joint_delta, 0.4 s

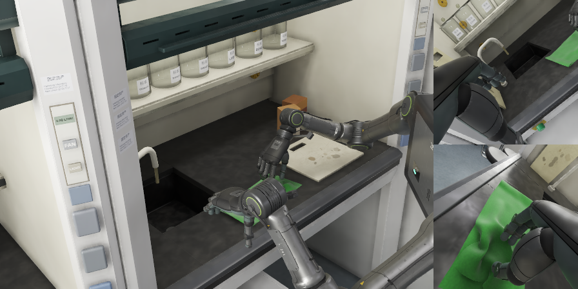R joints 14 49 111 73 -83 -26, 549 -392 44, 1 1 -100, 63 78 2, 42, tips 18 25 148, 25 84 149, 5 85 149, -15 84 145, -33 86 130. L joints 50 32 103 68 -96 -12, 686 203 279, 15 -20 -97, -55 80 -25, 114, tips 18 13 147, 25 -124 148, 5 -125 149, -15 -125 145, -33 -123 122. Torso joints 732. Camera 621 1296 1117, 8 -88 -47, -100 -7 -5

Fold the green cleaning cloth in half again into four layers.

R513517509517494520504t500499500i500503500m500502500r500505500l500505500 Li500500500
